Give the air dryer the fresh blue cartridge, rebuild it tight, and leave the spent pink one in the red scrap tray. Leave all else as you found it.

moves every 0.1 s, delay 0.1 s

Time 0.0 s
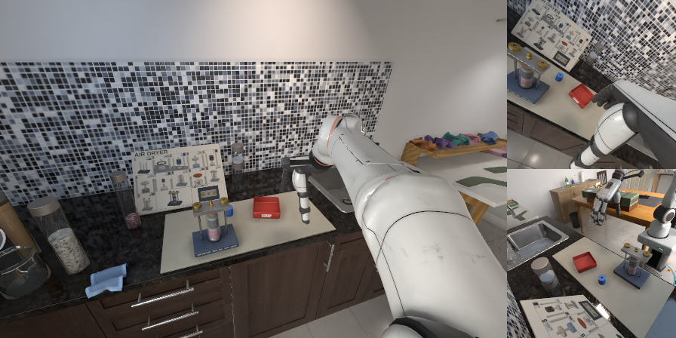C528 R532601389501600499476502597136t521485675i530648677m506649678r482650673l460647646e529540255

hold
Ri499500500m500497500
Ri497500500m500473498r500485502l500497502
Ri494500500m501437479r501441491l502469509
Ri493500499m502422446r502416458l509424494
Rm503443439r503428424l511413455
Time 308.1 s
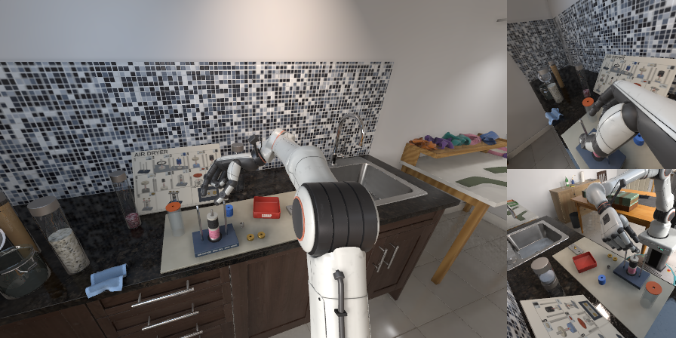C528 R463604399454571446424500565030t521531676i522602678m509562605r486557594l470556585e528552310

R500517499
R501512499
R501507499
hold
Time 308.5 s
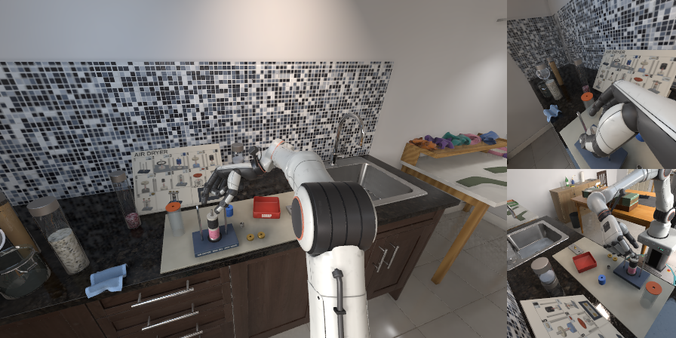C528 R463611398454570446424500565030t521531676i522602678m509562605r486557594l470556585e528552311

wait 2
R500500499t500502500i500498500
Rt500506499i500495499m500500498r500500498l500500498
R501501499t500502500i499499500m500499500r500500499l500499500
R501503499t500504499i500496499m500500499r500500498l500500499
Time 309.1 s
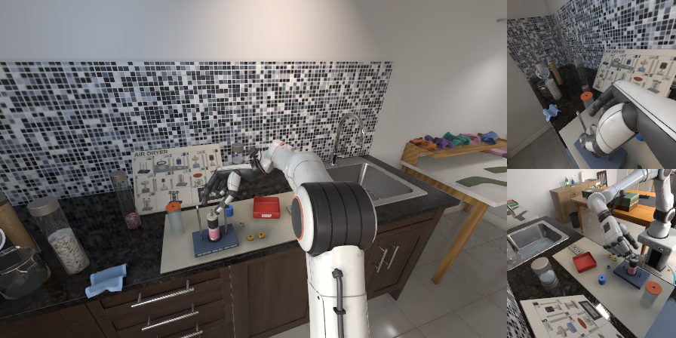C528 R463612398454570446424500565027t521533676i522600678m509562605r486557594l470556584e528552311

R501504500t500498501i499501501m500500502r500500501l500500501
R501505500
R501505499m500500501
R501505499
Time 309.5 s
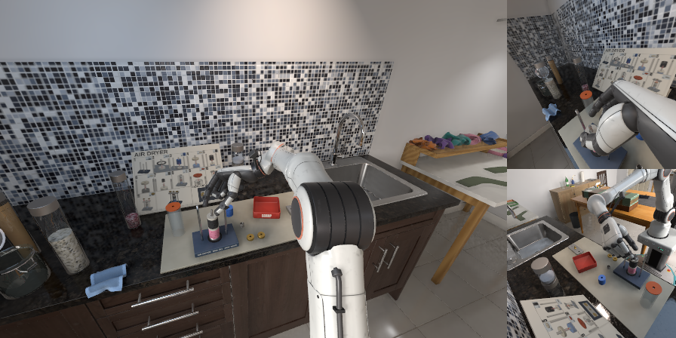C528 R463614399454570446424500565027t521533677i521601679m509561605r486557594l469556584e528553312

R501504499
R501505499
R501505499
R501505499
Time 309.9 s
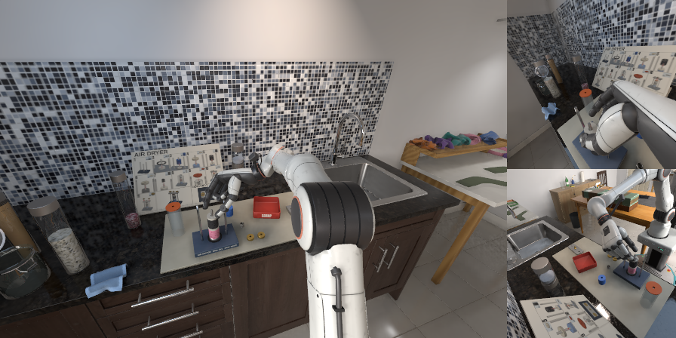C528 R463616398454570446424500565027t521533677i521601679m509561605r486557594l469556584e528553312

R501504499
R501505499
R500505499
R500505499
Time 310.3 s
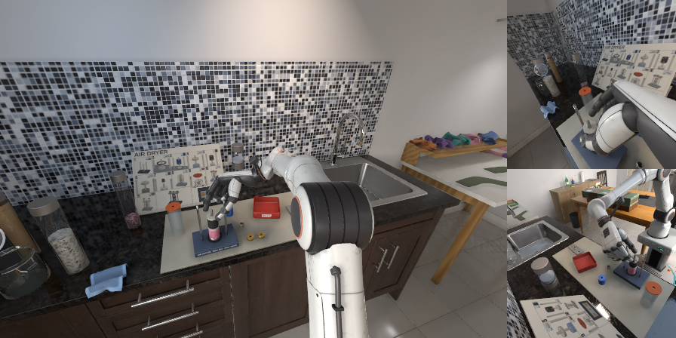C528 R464619398454570446424500565027t521533677i521601679m509561605r486557594l469556584e528553313

R501504499
R501504499
R501504500
R500503500
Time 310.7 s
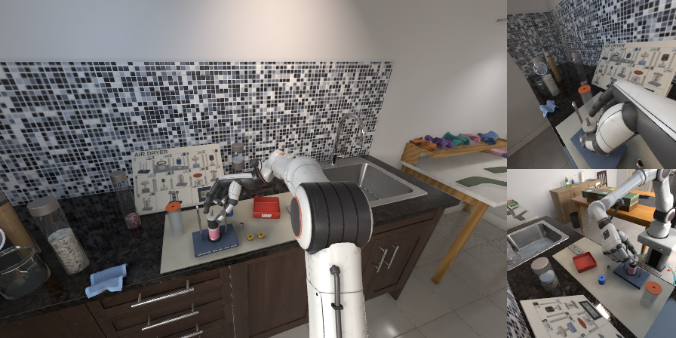C528 R464621398454570446424500565027t521533677i521601679m509561605r486557594l469556584e528553313

R500501499
hold
hold
hold
Rt500504500i500495500
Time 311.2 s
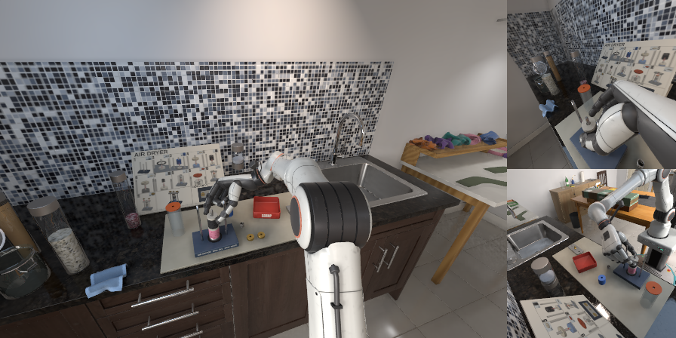C528 R463622399454570446424500565027t521533677i521601679m509561605r486557594l469556584e528554314

Rt500506500i500492500
Rt500506500
Rt500505500i500492500
Rt500501500i500496499
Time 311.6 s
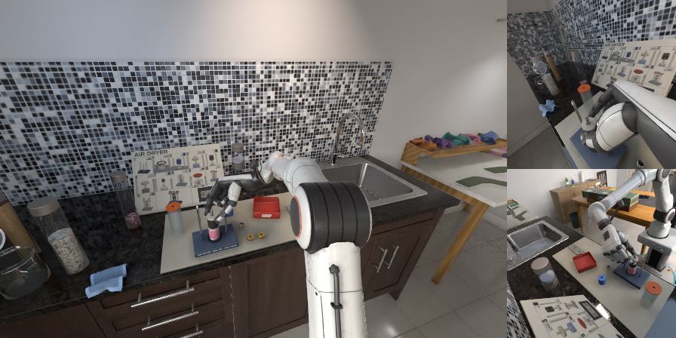C528 R463622399454570446424500565019t521538677i521594679m509561605r486557594l469556584e528554314

Rt501505499i501493498m500500499r500500499l501500499
R501500499t501509498i502490497m500500496r500500496l501501496
Rt501511497i501489497m500500495
Rm500500495r500500496l501501496
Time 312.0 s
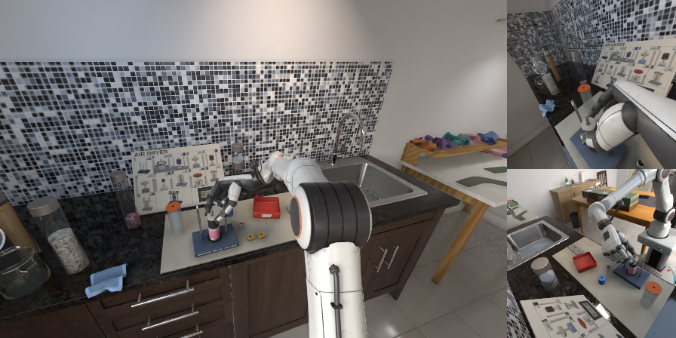C528 R463622399454570446424500565018t522538677i522593678m509562603r486557591l470556582e528554314

Rm500500495r500500496l501501497
Rm500500496r500500496l501501497
Rm500500496r500501496l500501497
Rm500500496r500501496l500501497
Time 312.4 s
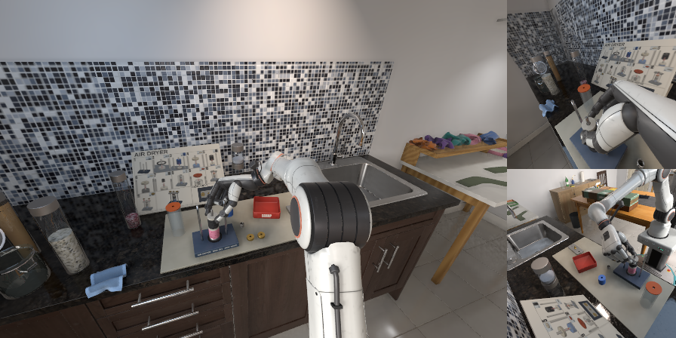C528 R463622399454570446424500565017t522539676i521593678m509562597r486557586l470558577e528554314

hold
R501498499t500510498m500500496r500501496l500501497
R501496499m500501496l500501497
R501494499
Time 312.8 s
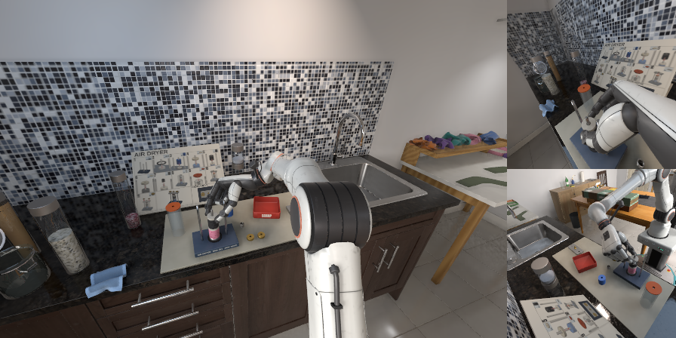C528 R463622399454570446424500565017t522539676i521593678m509562592r486558582l469559574e528554313

R501493499m500502498r499502498
R501493499
R501493499
R501494499
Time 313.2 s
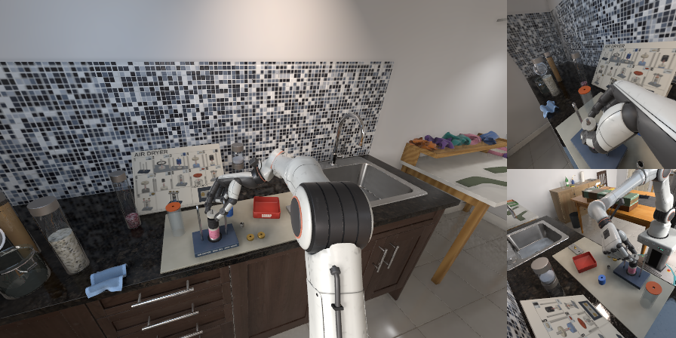C528 R463619398454570446424500565018t521539676i521593678m509564590r486560580l469559573e528553313

R501494499
R501493499
R501493499
R501493499
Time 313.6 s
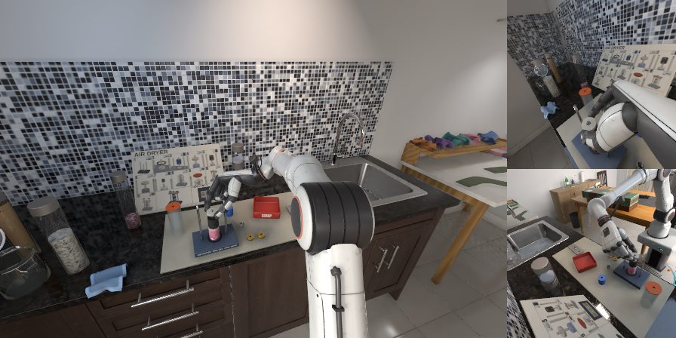C528 R463617398454570446424500566018t521539676i521593678m509564590r486560580l469559573e528553312

R501493499
R501493499
R501493499
R501493499
